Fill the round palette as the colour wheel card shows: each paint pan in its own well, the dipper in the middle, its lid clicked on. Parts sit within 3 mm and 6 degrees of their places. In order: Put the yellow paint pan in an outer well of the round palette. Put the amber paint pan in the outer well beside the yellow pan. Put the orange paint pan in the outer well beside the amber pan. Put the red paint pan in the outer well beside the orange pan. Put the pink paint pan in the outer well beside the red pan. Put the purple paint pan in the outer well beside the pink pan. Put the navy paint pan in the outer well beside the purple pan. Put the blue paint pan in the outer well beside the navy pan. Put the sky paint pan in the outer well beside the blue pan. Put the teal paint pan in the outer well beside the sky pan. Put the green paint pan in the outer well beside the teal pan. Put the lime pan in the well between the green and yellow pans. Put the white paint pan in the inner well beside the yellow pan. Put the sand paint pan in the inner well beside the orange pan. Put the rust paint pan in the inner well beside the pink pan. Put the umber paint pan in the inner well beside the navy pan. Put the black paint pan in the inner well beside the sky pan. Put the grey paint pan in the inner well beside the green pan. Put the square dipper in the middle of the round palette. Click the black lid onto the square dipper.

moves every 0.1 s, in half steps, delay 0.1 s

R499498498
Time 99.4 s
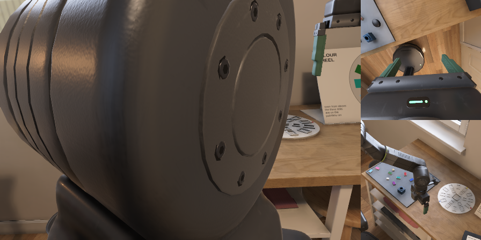C518 R579518352500600500596500473110e519404308

B502497500
B506488500
B512475500
B518463500
B522454500
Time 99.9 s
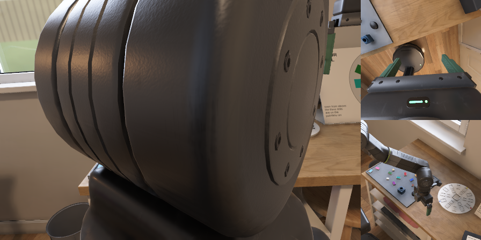C518 R586518353500600500596500473110e525404309

B525448500
R500500500 B527444500
B528443500
B526446500
B523452501
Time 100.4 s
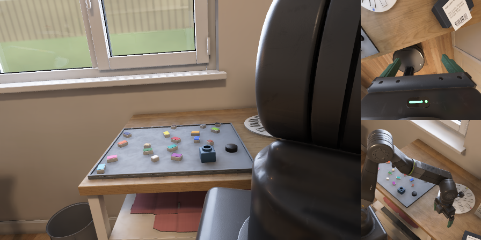C518 R618518359500600500596500473110e555404314

B520460501
B515471500
B508483500
hold
hold
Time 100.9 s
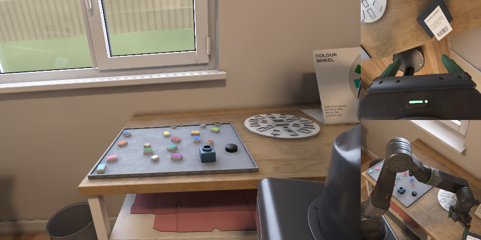C518 R636518363499600500596501473110e575404318

hold
hold
hold
hold
hold
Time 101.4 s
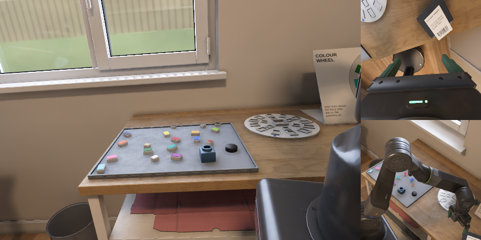C518 R635518362500600500596500473110e575404318

R490502503500500500460
R476508508500498500460
R457516516500494500460
R438522524500492500500
R417528536500492500460
R400532544502490499460
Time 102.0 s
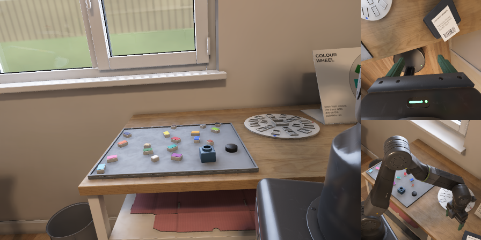C518 R627522366500600500597500477078e573404319

R390534546502488499473
R387532546501488502500
R385534547501488502500
R385534547501488502500
R384534549501486502500
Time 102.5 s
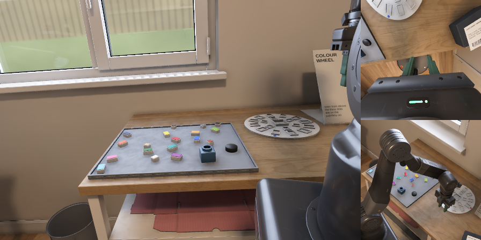C518 R599531378500600500599500487033e563405326

R385532547501486502500
R385532547500488500500
R385532547500488500500
R384532549501488502500
R386530549501488502500
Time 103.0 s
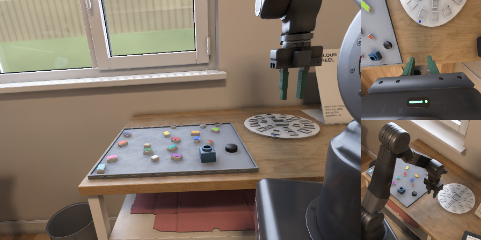C518 R569540391501600500600499498033e551408337

R388530550501488502500
R386532552501486502500
R385532550501486502500
R385532547501488502500
R385532547501488502500
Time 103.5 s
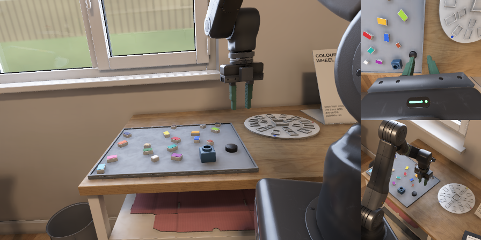C518 R538548405501600500599499510033e535416348

R386532549501488502500
R386532549501488502500
R389530549501488502500
R391530548501486502500
R392532547501486502500
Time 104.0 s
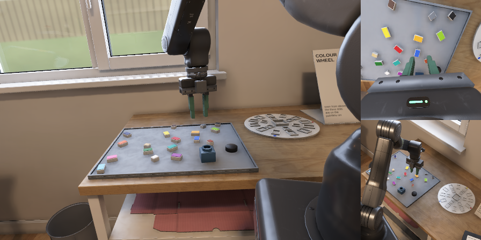C518 R508557418501600500598499521033e518428358

R402530540501490502500
R418524535500492500500
R439516526501494502500
R461508518501494502500
R480502507
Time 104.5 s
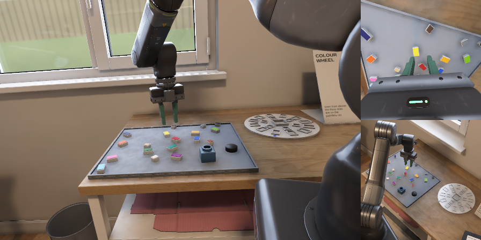C518 R484564429501600500595499530033e504442364

R492498503
R500498500
hold
hold
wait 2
R503496498
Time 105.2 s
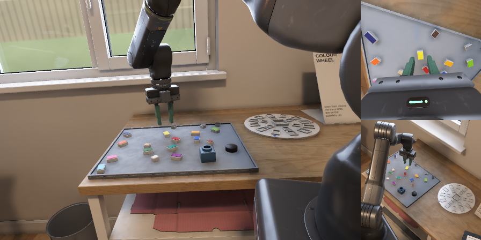C518 R481565430500600500595500531033e503444364

hold
hold
hold
R501504494
R501512494
R501520494
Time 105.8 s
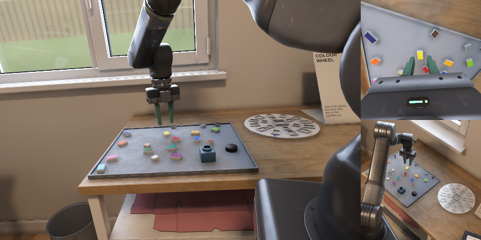C518 R482565430500600500595500531033e503444364

R501526494
R501530494
R502530496
R502524496
R502516499
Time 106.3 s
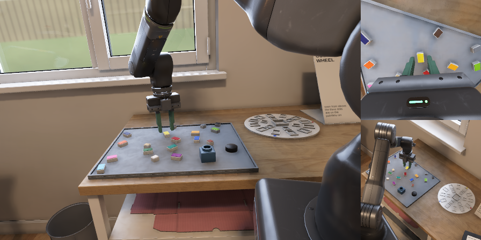C518 R482572429500600500595500531033e501448366

hold
R502500499
R500498497500500500482
hold
hold
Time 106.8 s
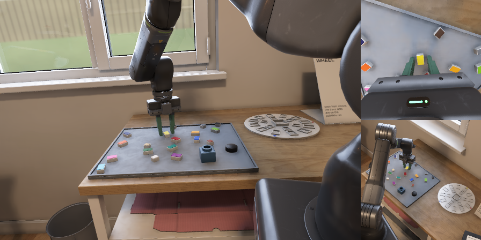C518 R482575429500600500595500531033e501449367

hold
hold
hold
R502498499500500500495
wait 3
R503480498
R507462500
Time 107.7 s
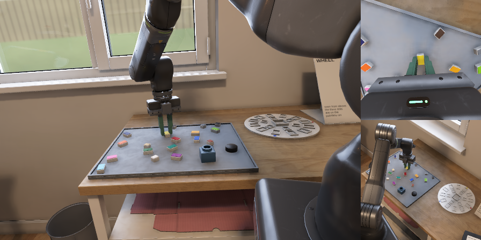C518 R482575429500600500595500531018e501449367

R522448506501502502500
R543446513500504500500
R570460522500506500500
R593480530500508500500
R609492535500510500500
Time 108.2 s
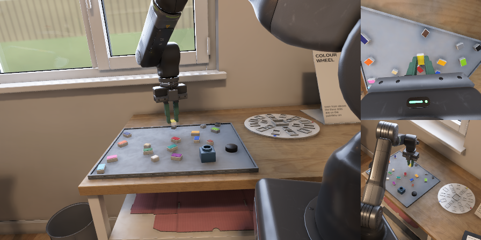C518 R493564433500600500596500528018e511442367

R618496536500510500500
R621498536500512500500
R619498537500512500500
R620498539500510497500
R620498539500510497500
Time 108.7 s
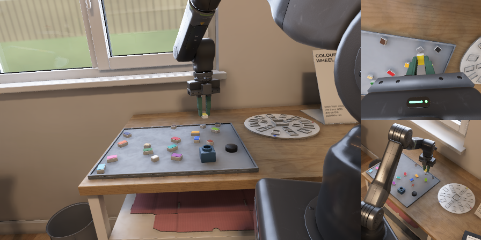C518 R521563442499600500598501519018e525442373

R620496539500512500500
R622496541501512502500
R620498539502510499500
R620498539502510499500
R620500539500510500500
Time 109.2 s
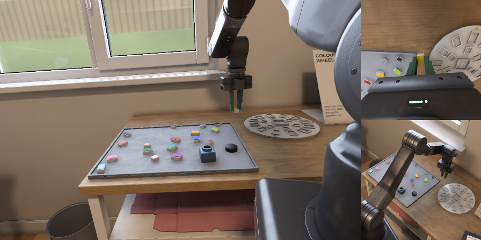C518 R553563453500600500600500509018e543447380

R620504539500510500500
R609512535502510499500
R596518530502510499500
R574522524502508499500
R552526516
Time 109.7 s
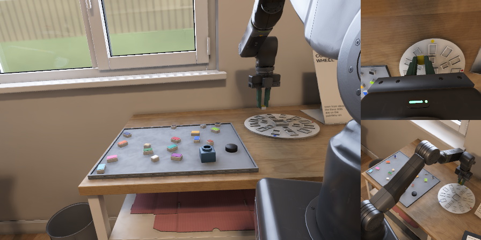C518 R583565462500600500600500500018e559459386

R526522508
R510516500
R502506499
hold
hold
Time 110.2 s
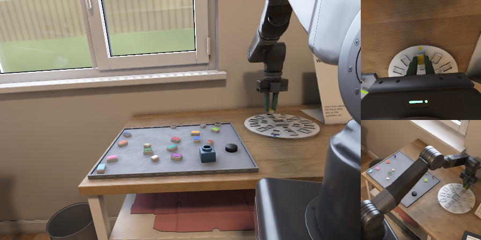C518 R590571465500600500600500498018e563465388

hold
hold
hold
R499498498
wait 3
R501504494500502500500
R500512493
R501514494
R500512497
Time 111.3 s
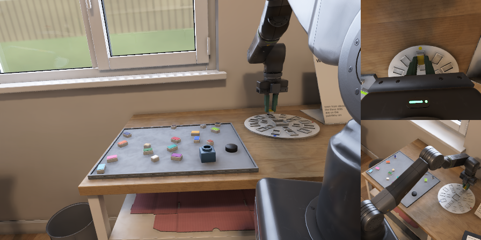C518 R590572464500600500600500498018e563466389

R500508497
R500508497
hold
hold
hold
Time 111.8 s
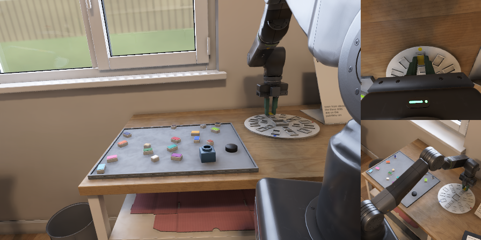C518 R590575464500600500600500498018e563467389

R502500499500500500515
R502500499500500500508
hold
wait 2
R499498498
hold
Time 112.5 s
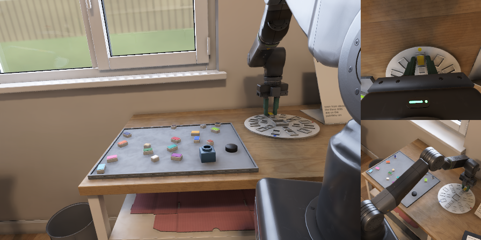C518 R590575464500600500600500498026e563467389

hold
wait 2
R498484497500500500507
R494468495500498500500
R477454487500488500500
R456452476500478500500
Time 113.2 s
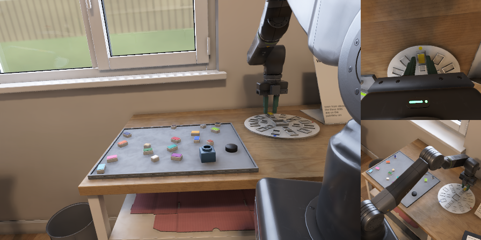C518 R589572464500600500600500498026e563465388

R428464465500464500500
R405482454500454500500
R390494448500446500500
R385496445500444500500
R385500445500444500500
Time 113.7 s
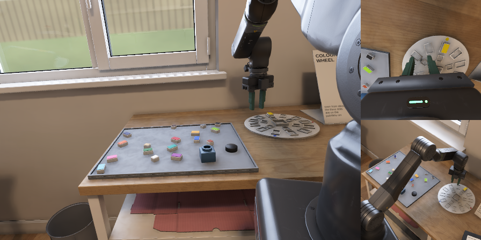C518 R569565455500600500595500532033e551450382

R385502445498442501500
R386502446498442501500
R386500446500444500500
R386500446500444500500
R386502446500444500500
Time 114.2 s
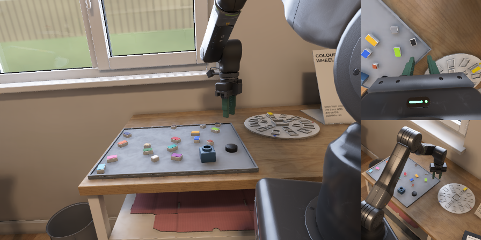C518 R535565439500600500561499579033e530440373

R393508448498446501500
R404514453498450501500
R427518463500462500500
R449518473500474500500
R473514485500486503500
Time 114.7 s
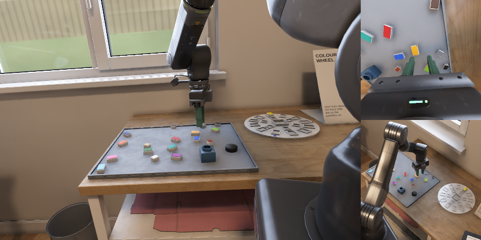C518 R511568428501600500525500597033e518439368

R490510493
R500504497500500500500
hold
hold
hold
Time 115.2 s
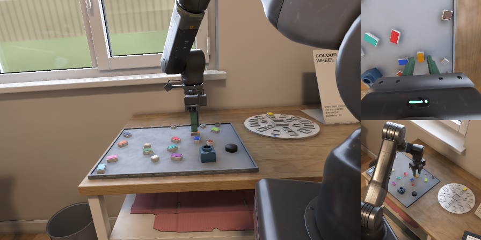C518 R508571427500600500519500598033e515441368

hold
hold
hold
R503498498
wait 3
R500506497
R500516497500498500500
R500520497
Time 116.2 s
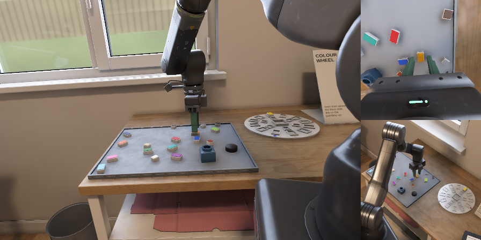C518 R508572426500600500519500598033e515441368

R502514499
R502506499
hold
hold
R500498497500500500481
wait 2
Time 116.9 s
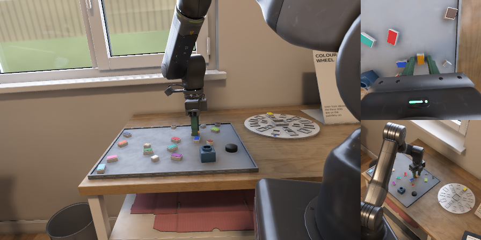C518 R508575427501600500518500598033e515443370

R502498499
hold
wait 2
R502498499501500502495
hold
hold
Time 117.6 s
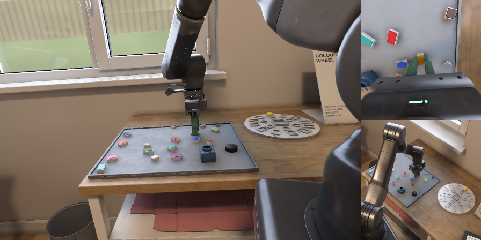C518 R508575427500600500518500598018e515443370

R500498497
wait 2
R502482499500502500500
R507464500500504500500
R525448506500514500500
R544446514500526500500
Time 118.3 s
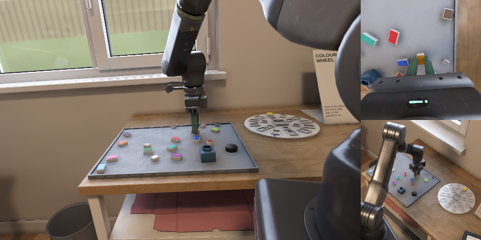C518 R508571427500600500519500598018e516441369

R571460524500542500500
R594482531500554500500
R609494538500562500500
R613498539500566500500
R616498540502568499500
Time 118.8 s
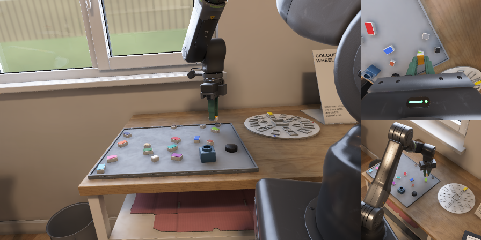C518 R528564434500600500556500583018e529437370

R617498541502568499500
R617498541500568500500
R616496540500570500500
R616498540502570499500
R616498540502568499500
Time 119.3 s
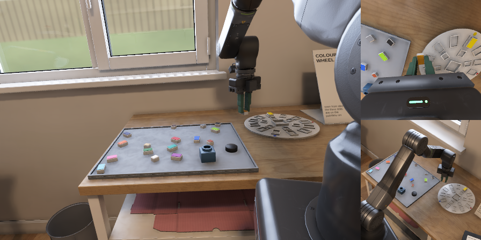C518 R559563445499600500595501533018e546443377

R616502540500568500500
R616504540500568500500
R609514538502564499500
R598522533502556499500
R575528526502544499500
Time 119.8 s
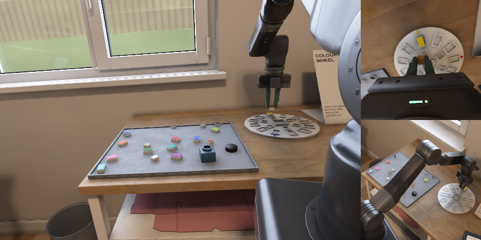C518 R590565456500600500596500471018e563454383

R553530517502530499500
R527524509502516499500
R511516502500506500500
R500506500
R499502498
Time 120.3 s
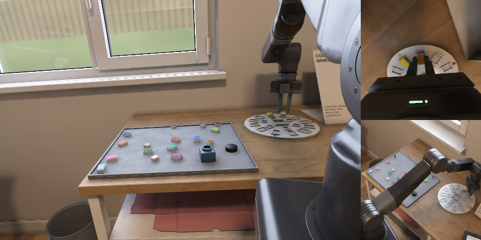C518 R602572460500600500586500448018e570465387

hold
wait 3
R499498498
R496498498
hold
hold
